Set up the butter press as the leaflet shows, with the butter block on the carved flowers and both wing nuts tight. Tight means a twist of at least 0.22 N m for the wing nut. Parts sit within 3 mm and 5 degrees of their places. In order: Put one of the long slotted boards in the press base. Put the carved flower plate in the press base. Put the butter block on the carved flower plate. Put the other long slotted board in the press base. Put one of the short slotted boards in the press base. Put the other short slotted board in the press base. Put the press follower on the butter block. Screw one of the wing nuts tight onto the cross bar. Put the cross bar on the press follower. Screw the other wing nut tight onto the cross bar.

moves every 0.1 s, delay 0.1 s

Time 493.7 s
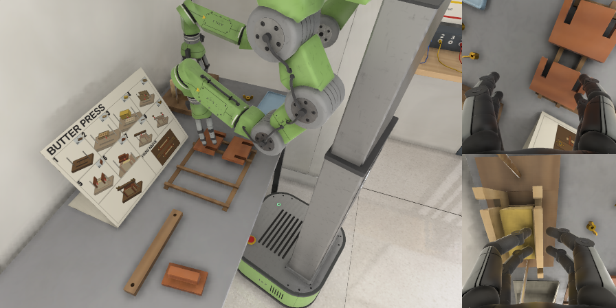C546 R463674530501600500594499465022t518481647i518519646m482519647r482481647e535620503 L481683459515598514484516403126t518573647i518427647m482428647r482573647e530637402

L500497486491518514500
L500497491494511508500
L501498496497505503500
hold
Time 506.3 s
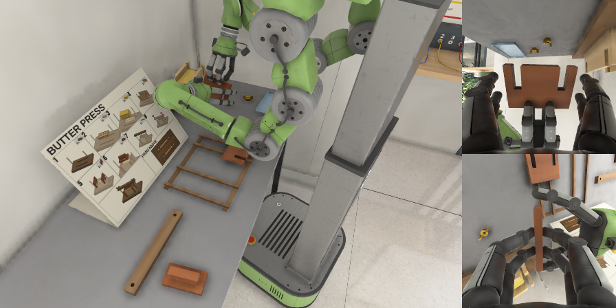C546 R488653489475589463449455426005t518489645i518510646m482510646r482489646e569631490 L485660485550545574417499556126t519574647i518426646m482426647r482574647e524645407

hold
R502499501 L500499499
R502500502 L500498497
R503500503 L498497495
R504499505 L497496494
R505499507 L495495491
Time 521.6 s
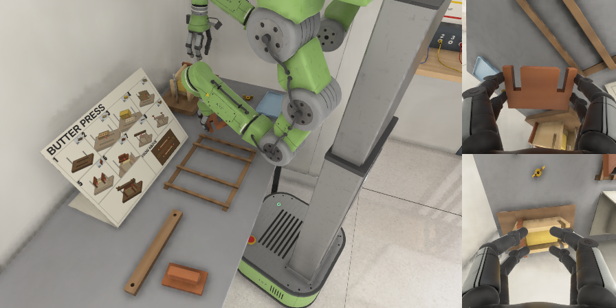C546 R469651531492599488459486410034t518475647i518525647m482525647r482475647e541612506 L489679471525588540409536477106t519562647i518440647m482439647r482561647e534642400

R514494477494503502500 L499494510512512501500
R514494478494502502500 L499494510512512501500
R515494479494502502500 L499493509513512501500
R515494479495503502500 L499492509513511502500
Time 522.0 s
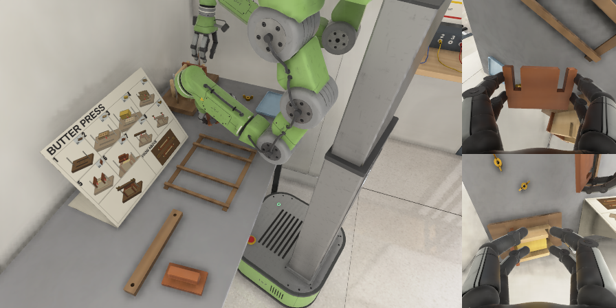C546 R475648522487597481456477413034t518475647i518525647m482525647r482475647e549614502 L489676475532580550407537501106t519562647i518440647m482439647r482561647e532643402

R515495478495503502500e517503491 L498491508513510502500
R515495477494502502500e518500491 L498491508513510503500e494505505
R515494478494502502500 L498491507514510503500
R516494478494503502500 L499491506514510503500
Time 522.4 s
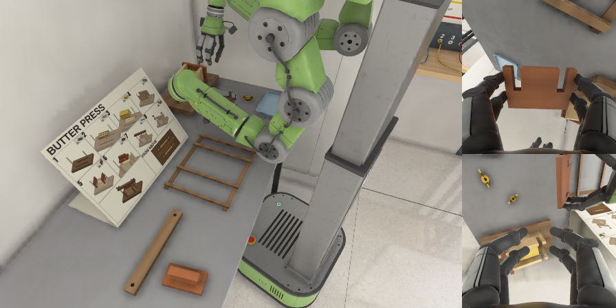C546 R481646512483595474454469417034t518475647i518525647m482525647r482475647e557616498 L488672479538571560408532522106t519562647i518440647m482439647r482561647e530644404

R515492478495503502500 L498489506514510503500
R515493478495502502500 L498490506514509504500
R514493479494502502500 L497489506514508504500
R513494481495502502500 L496488505515508504500
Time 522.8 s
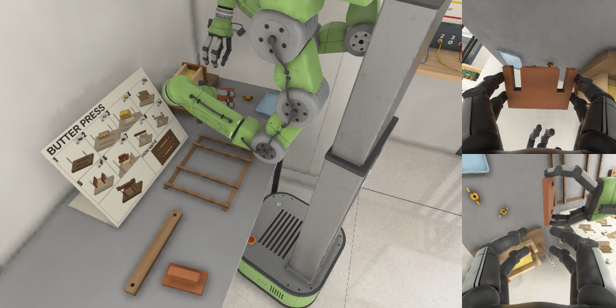C546 R486643503478592468452462421034t518475647i518525647m482525647r482475647e564619494 L487667483544560567411520540106t519562647i518440647m482439647r482561647e528645405

R512494483495502501500 L496489505514508504500
R511495485496501501500 L495490505514507504500
R509496487497501501500 L496491503512506504500
R507498490497501501500 L497493502509505503500
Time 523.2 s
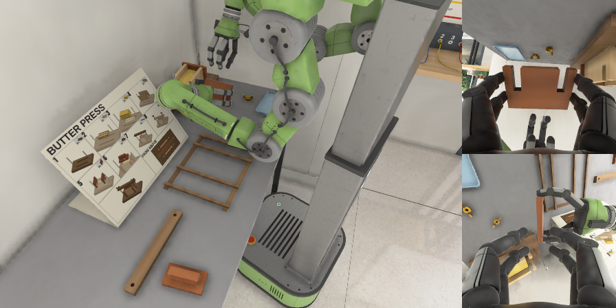C546 R490641496475590464451457425034t518475647i518525647m482525647r482475647e569621492 L485662485548548573415506552106t519562647i518440647m482439647r482561647e525646406

R505498493 L499495501506503502500
R504498496 L500497501504502501500
L501498500502501501500
hold
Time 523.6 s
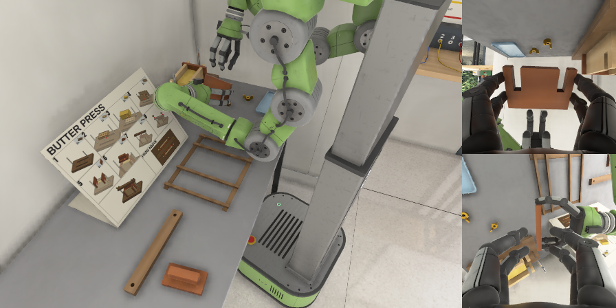C546 R492640495475589463450455426034t518475647i518525647m482525647r482475647e570622491 L485661485550544575417501555106t519562647i518440647m482439647r482561647e523646407

hold
hold
R500501499t500501500i500499500m500498500r500501500 L501499500
R500503498t500508498i500488497m500488496r500511497
R499506497t500502500i500497500m500497500r500502500
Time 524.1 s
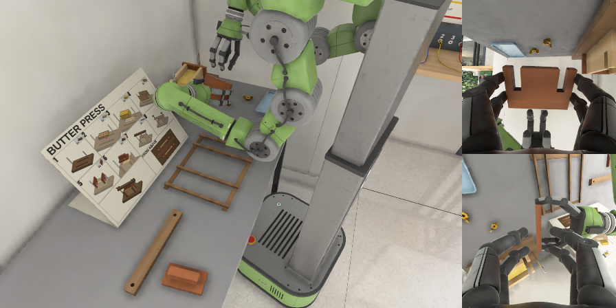C546 R491641494475589463450455426030t518477646i518523646m482522646r482478646e570622491 L485661485550544575417501555106t519562647i518440647m482439647r482561647e524646407

R498509496t500505499i500492498m500492498r500508498
R497511494499501500500t500513496i500482494m500482494r500518494
R497514493t500500501i500502501m500502501r500498501
R496515493
